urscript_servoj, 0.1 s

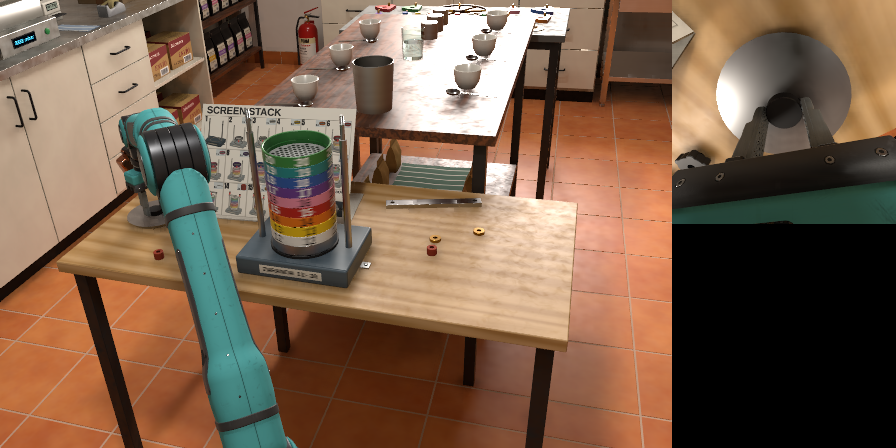R joints -66 32 76 0 72 -23, 425 815 25, 0 0 -100, -100 3 0, 39. Base. Camera -422 -681 876, 62 61 -49, 67 -74 -6
servoj([-1.1507, 0.5583, 1.3260, -0.0002, 1.2518, -0.3945])
rq_move(165)
set_base([0.000, 0.000, 0.0000])

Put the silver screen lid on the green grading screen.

servoj([-1.1499, 0.5512, 1.3108, -0.0001, 1.2759, -0.3954])
rq_move(187)
set_base([0.000, 0.000, -0.0001])
